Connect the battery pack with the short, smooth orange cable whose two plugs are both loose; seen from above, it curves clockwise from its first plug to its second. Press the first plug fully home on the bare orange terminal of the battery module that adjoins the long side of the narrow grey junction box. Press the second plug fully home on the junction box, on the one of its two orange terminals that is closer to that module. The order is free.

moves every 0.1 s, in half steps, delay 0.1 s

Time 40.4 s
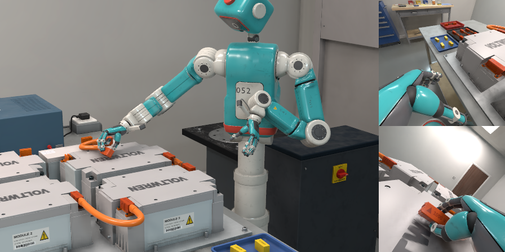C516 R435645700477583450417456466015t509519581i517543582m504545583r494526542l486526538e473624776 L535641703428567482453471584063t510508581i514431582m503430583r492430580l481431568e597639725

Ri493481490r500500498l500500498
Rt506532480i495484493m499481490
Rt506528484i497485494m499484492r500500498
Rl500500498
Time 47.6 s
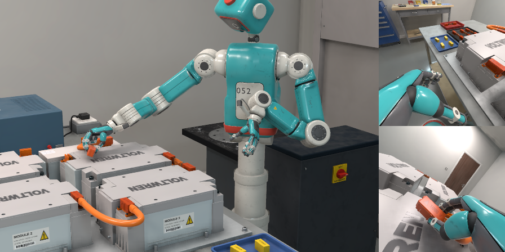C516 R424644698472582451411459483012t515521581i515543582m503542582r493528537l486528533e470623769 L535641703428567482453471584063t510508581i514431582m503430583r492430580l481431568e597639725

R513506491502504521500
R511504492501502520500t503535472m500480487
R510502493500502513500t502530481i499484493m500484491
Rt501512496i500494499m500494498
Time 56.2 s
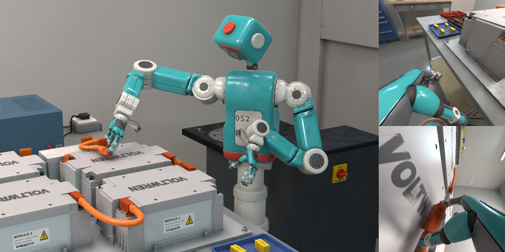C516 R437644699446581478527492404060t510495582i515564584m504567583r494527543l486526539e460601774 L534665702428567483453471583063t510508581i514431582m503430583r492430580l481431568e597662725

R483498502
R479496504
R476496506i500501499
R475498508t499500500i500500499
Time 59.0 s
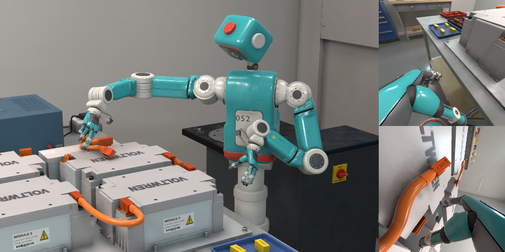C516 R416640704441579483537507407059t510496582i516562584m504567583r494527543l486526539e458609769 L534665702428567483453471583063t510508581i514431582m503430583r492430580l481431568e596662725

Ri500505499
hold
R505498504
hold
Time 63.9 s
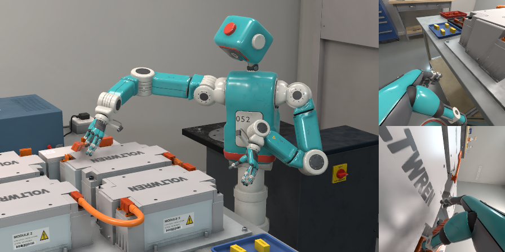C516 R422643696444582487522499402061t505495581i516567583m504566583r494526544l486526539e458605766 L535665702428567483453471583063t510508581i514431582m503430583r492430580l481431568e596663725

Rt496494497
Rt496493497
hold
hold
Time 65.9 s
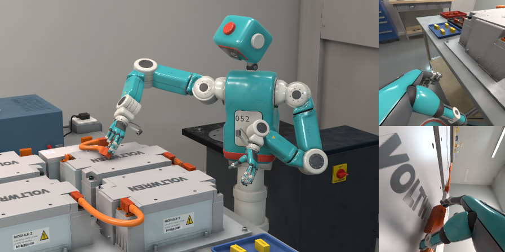C516 R438644699447580473524484404061t509495582i516567583m504566583r494526544l486526539e460600774 L534665702428567483453471583063t510508581i514431582m503430583r492430580l481431568e596662725

hold
hold
hold
R503500505
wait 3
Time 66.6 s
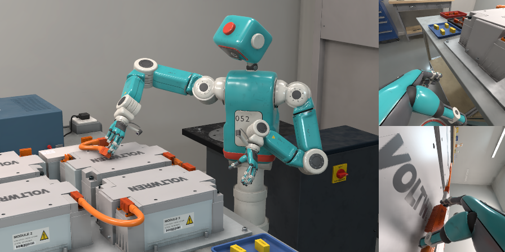C516 R438644699447580473524484404061t509496582i516567583m504566583r494526544l486526539e460600775 L534665702428567483453471583063t510508581i514431582m503430583r492430580l481431568e596662725

R501498502500502500500
R496498500500506500500
R492498502503506501500
R491498505503504501500
R489498510503502501500
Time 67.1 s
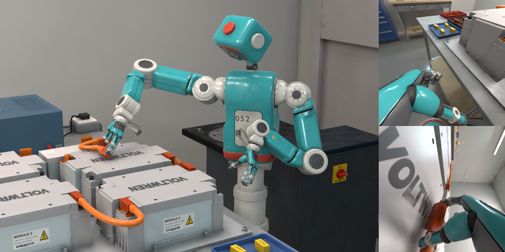C516 R436644699446581476521485403061t509496582i516567583m504566583r494526544l486526539e460600774 L534665702428567483453471583063t510508581i514431582m503430583r492430580l481431568e596662725

R489498513503502501500
R485498510505500502500
R480498506508498503500i499495501
R477498503510498502500
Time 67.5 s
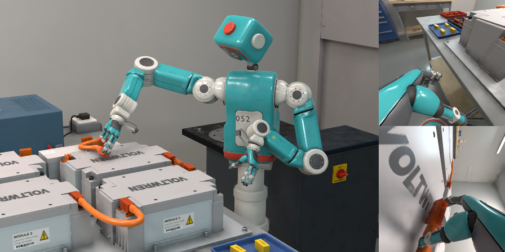C516 R433644700445581479521489403063t511496582i517572581m504567583r494526544l486526539e460597772 L535665702428567483453471583063t510508581i514431582m503430583r492430580l481431568e596662725

R476498501510498502500i498491502
R479498499508498503500t497498499i498490502
R482498500506498503500t495497499i498489503
Rt492497499i498488504
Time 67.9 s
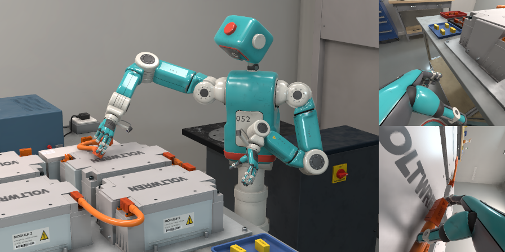C516 R429644699445582483522494403063t516497583i517572580m503567582r494526544l486526539e461594769 L535665702428567483453471583063t510508581i514431582m503430583r492430580l481431568e596662725

Rt490497499i498487504m501498501
Rt488496499i498485504
Rt487496498i498484503m502498500
Rt486496498i498483504
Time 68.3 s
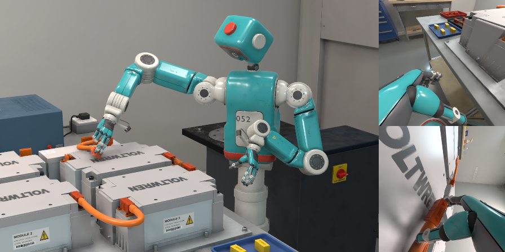C516 R428643699445582483522495403062t516497583i516571581m503567583r494526544l486526539e461594768 L535665702428567483453471583063t510508581i514431582m503430583r492430580l481431568e596662725

R495502507502498499500t486496497i498483503
R492502506t485497497i498483503
R487500505503498501500t485497497i498482503
R481498503504496503500i498482503m503500500
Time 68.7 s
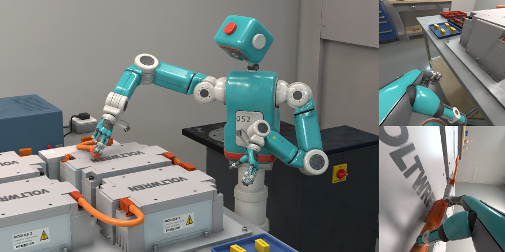C516 R428643699445582483522495403063t514495582i516569582m503566583r494526544l486526539e460595768 L535665702428567483453471583063t510508581i514431582m503430583r492430580l481431568e596662725

R476498501506496503500t485498497i498482502
R474498502506496503500t483499497i498481502
R475498504506496503500
R475498504505496502500t479500497i498481502
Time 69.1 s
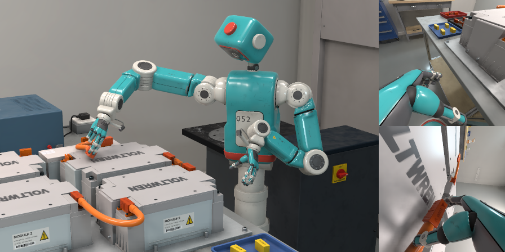C516 R424643697445582485524498403063t518493581i515568582m503565583r494526544l486526539e459600767 L535665702428567483453471583063t510508581i514431582m503430583r492430580l481431568e596662725

R474498507505496502500t478501498m504502499
R472498508506496503500t478501498
R477498508506496503500i499481502
R483498507i499480502m505503499
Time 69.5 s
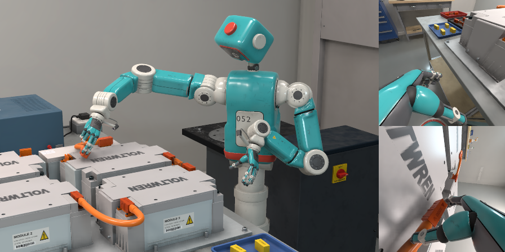C516 R419642696444582488524502403063t523493581i515568582m503564583r494526544l486526539e458602764 L535665702428567483453471583063t510508581i514431582m503430583r492430580l481431568e596662725

R489498508504494503500t474502499
Rm505504499
hold
Ri499479502m506505499
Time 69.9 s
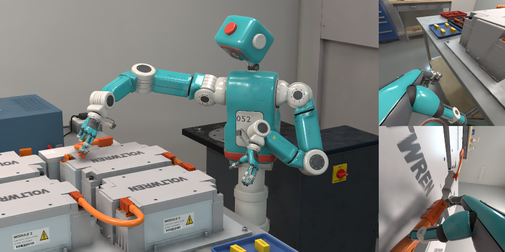C516 R417642696444582488524503403062t526494581i515568582m503564583r494526544l486526539e458602762 L535665702428567483453471583063t510508581i514431582m503430583r492430580l481431568e596662725

hold
Rm506506499
R497500511502496504500i499478502
R494500514t470502499m506506499
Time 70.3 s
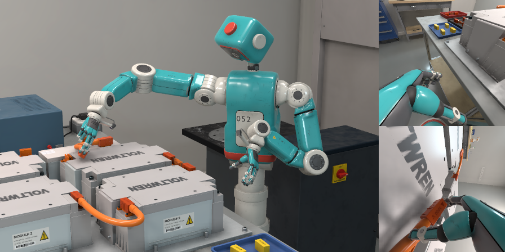C516 R417642696444582489524503403062t526494581i515568582m504565583r494526544l486526539e458602762 L535665702428567483453471583063t510508581i514431582m503430583r492430580l481431568e596662725

R493500517505496504500t469502499i499478503m506506499
R491500521505496506500t468502499
R489500522506494508500m499497501
R486500521506492508500t468502498m498495501
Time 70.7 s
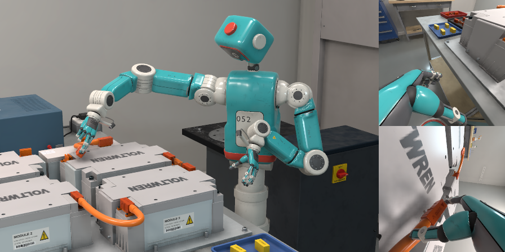C516 R416642698442581490523505403063t525496581i513569582m507572582r494526544l486526539e458602763 L535665702428567483453471583063t510508581i514431582m503430583r492430580l481431568e596662725

R484500522506490508500t470500498i501476503m498495501
R487500523505490506500t502500500i501475502m498497500
R492500520505492506500t512499502i501474502
R496500518505494504500t513499502i502473502
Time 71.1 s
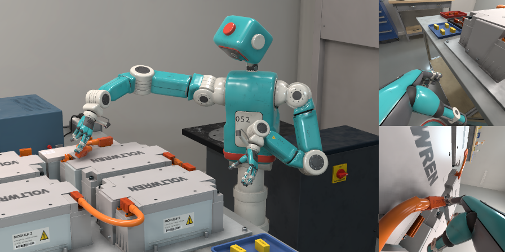C516 R413641699439579489528508404063t499496580i513571581m505567583r494526544l486526539e458603763 L535665702428567483453471583063t510508581i514431582m503430583r492430580l481431568e596662725

Ri502472502
Rt504500500i502471501
Rt502500500
Ri502471501
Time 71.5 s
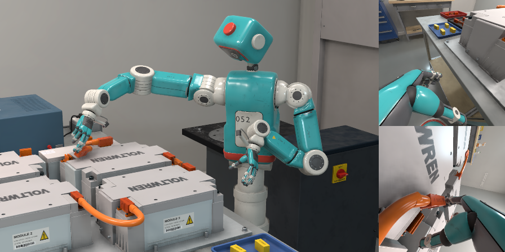C516 R412641699439578489529509405062t509495582i514569582m504566583r494526544l486526539e458603763 L535665702428567483453471583063t510508581i514431582m503430583r492430580l481431568e596662725

R504502516i502472501
hold
Ri501473501
Ri501474502
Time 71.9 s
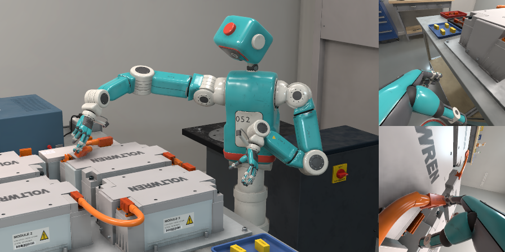C516 R412641699439578489529509405062t510495582i516568582m504566583r494526544l486526539e458603763 L535665702428567483453471583063t510508581i514431582m503430583r492430580l481431568e596662725

hold
Ri501474502
hold
hold
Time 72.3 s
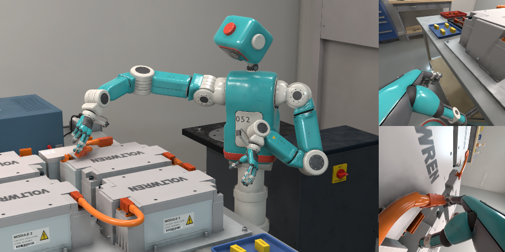C516 R412641699439578489529509405063t510495582i516571581m504566583r494526544l486526539e458603763 L535665702428567483453471583063t510508581i514431582m503430583r492430580l481431568e596662725

hold
hold
R506502512503500501500
R511502508503504501500
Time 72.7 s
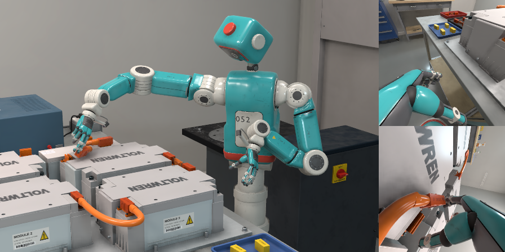C516 R412641699439578489529509405063t510495582i516571581m504566583r494526544l486526539e458603763 L535665702428567483453471583063t510508581i514431582m503430583r492430580l481431568e596662725

R517502502504510500500
R523502497506512499500
R530502498506514499500
R536502499505514497500
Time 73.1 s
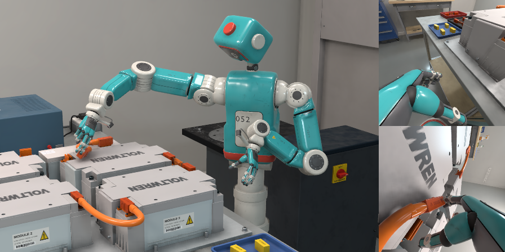C516 R415641697438579495522511403061t510495582i518567583m504566583r494526544l486526539e458600761 L535665702428567483453471583063t510508581i514431582m503430583r492430580l481431568e596662725

R539500502505514497500i498477501
R542500503504514498500
R542502503501512497500
R543502505501510497500i497481501e518464482
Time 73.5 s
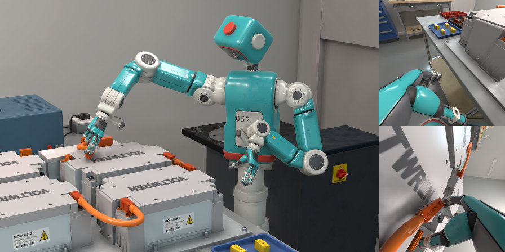C516 R423641696440580503512513402059t510495582i519562584m504566583r494526544l486526539e461592758 L535665702428567483453471583063t510508581i514431582m503430583r492430580l481431568e596662725

R542500507495506496500i497483500e514470493
R544496511491502496500i497486500
R542496516482498496500i497488500
R541496522476494497500i497492500
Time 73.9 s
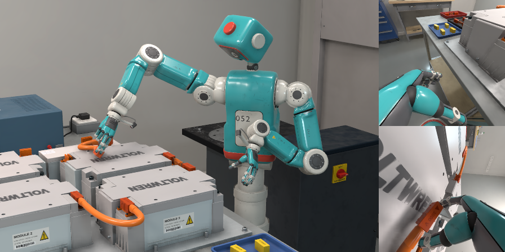C516 R432641696442581501509508401056t510495582i518557584m504566583r494526544l486526539e464585759 L535665702428567483453471583063t510508581i514431582m503430583r492430580l481431568e596662725

R534500523473490496500i497495500
R528506519473488496500i497497500
R515516512476486497500i497499500
R506520508479486499500i498500500
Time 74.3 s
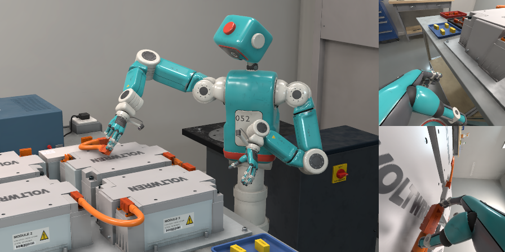C516 R438641699445581481516488402057t510495582i516557584m504566583r494526544l486526539e462592771 L534665703428567483453471583063t510508581i514431582m503430583r492430580l481431568e596662725

R502520504486490498500i498501500
R504514503490492498500i499501500
R504506503i499502500
Ri500502499
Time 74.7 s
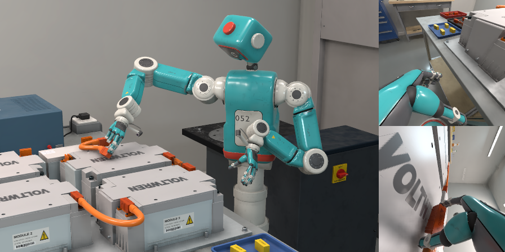C516 R438645699448579469523479405059t510495582i514562584m504566583r494526544l486526539e460599775 L534665702428567483453471583063t510508581i514431582m503430583r492430580l481431568e596662725

Ri501502499
Ri502503499
Ri502504499
hold
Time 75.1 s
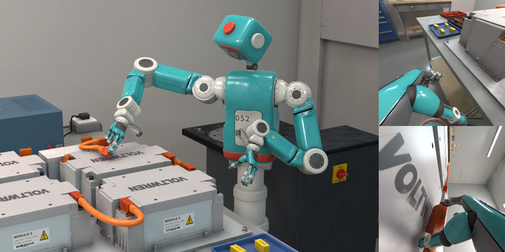C516 R438645699447579469523479405060t510495582i515564583m504566583r494526544l486526539e460599775 L534665702428567483453471583063t510508581i514431582m503430583r492430580l481431568e597662725

R501500502
R497500499498500501500
R492500502
R489498506501500502500
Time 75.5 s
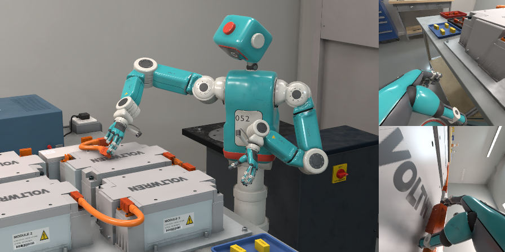C516 R436645699447579469523478405061t510495582i516566582m504566583r494526544l486526539e460599774 L534665702428567483453471583063t510508581i514431582m503430583r492430580l481431568e597662725

R488498511
R488498515503498501500
R483498515504498500500
R478498509504498500500t499499500
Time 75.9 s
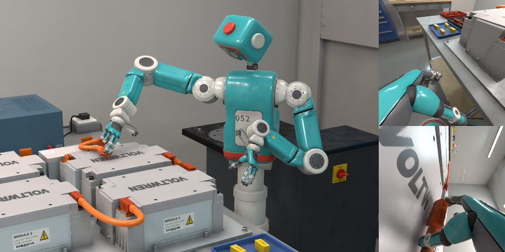C516 R434645700447579470524480405062t511496582i516571581m504566583r494526544l486526539e461597774 L535665702428567483453471583063t510508581i514431582m503430583r492430580l481431568e597662725

R474498507507496501500i499493503
R471496504508496503500t496497499i498491503
R470498502508496503500t494496499i498488504
R469498501508494503500t492494499i498485505
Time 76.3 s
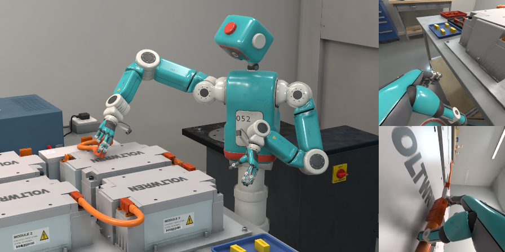C516 R429644700447580473527485405062t516499583i516575580m504567582r494526544l486526539e461592769 L535665702428567483453471583063t510508581i514431582m503430583r492430580l481431568e596662725

R467498501t489493498i499483505
R467498501505496502500t487492498i498482505
R471498504505496502500t485492497i498481504m502499500
R475498504505496502500t482492496i498480504
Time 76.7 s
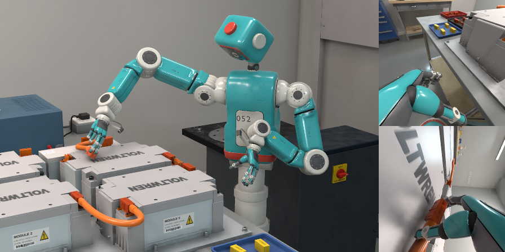C516 R424644698448581474529489405061t520499583i516573581m502566583r494526544l486526539e462588761 L535665702428567483453471583063t510508581i514431582m503430583r492430580l481431568e596662725

R480500506t479492496i499479504m503500500
R487502509504498503500t477492496i499479503
R492502511t475493496i499479503
Rt474493495i499478503m504502500
